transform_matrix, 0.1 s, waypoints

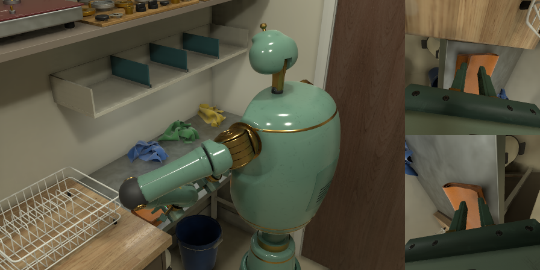R 369 38 910, 66 14 -74, -74 0 -67, 23. L 372 252 910, 67 5 -74, 74 0 67, 23. Base. Camera -517 1103 1919, 54 -69 -48, -79 -61 -1
right matrix: 0.092 -0.743 0.663 0.369 -0.990 0.001 0.139 0.038 -0.104 -0.669 -0.736 0.910; gripper: 0.023
left matrix: -0.034 0.743 0.668 0.372 0.999 -0.002 0.054 0.252 0.042 0.669 -0.742 0.910; gripper: 0.023
base: 0.000 0.000 0.000

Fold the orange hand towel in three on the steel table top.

right matrix: 0.083 -0.798 0.596 0.358 -0.991 -0.001 0.137 0.038 -0.109 -0.602 -0.791 0.920; gripper: 0.027
left matrix: -0.032 0.799 0.601 0.360 0.999 0.000 0.052 0.252 0.041 0.601 -0.798 0.920; gripper: 0.026
